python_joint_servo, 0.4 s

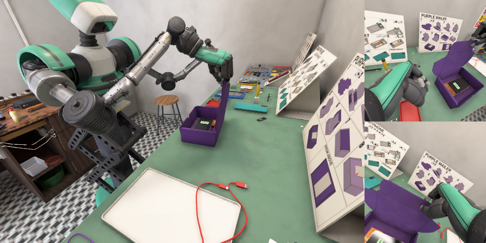R joints 80 21 -50 94 35 -87 54, 624 -19 232, 22 17 -96, 98 0 22, 0, tips 15 40 124, 17 52 125, 7 44 66, -9 40 58, -21 41 53. L joints 41 34 3 92 76 -87 18, 563 246 157, -12 -70 -71, -98 17 0, 0, tips 21 -44 81, 17 -48 124, 6 -43 75, -10 -40 67, -22 -38 60. Torso joints 229. Base. Camera 696 -570 395, -35 80 -49, 93 36 -8
right.servo_j([1.394, 0.363, -0.880, 1.644, 0.609, -1.510, 0.947])
right.gripper.move(0.000)
right.move_thumb(0.015, 0.040, 0.124)
right.move_index(0.017, 0.052, 0.125)
right.move_middle(0.007, 0.044, 0.066)
right.move_ring(-0.009, 0.040, 0.058)
right.move_little(-0.021, 0.041, 0.053)
left.servo_j([0.719, 0.591, 0.057, 1.608, 1.318, -1.525, 0.309])
left.gripper.move(0.000)
left.move_thumb(0.021, -0.044, 0.081)
left.move_index(0.017, -0.048, 0.124)
left.move_middle(0.006, -0.043, 0.075)
left.move_ring(-0.010, -0.040, 0.067)
left.move_little(-0.022, -0.038, 0.060)
torso.move(0.229)
base.move(0.000, 0.000, 0.000)

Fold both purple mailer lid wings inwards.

right.servo_j([1.270, 0.493, -0.963, 1.918, 0.308, -1.362, 1.102])
right.move_thumb(0.018, 0.066, 0.112)
right.move_index(0.022, 0.026, 0.111)
right.move_middle(0.007, 0.045, 0.062)
right.move_ring(-0.010, 0.042, 0.056)
right.move_little(-0.021, 0.042, 0.051)
left.servo_j([0.717, 0.589, 0.055, 1.605, 1.317, -1.523, 0.307])
left.move_index(0.017, -0.047, 0.124)
left.move_ring(-0.010, -0.040, 0.066)
torso.move(0.230)
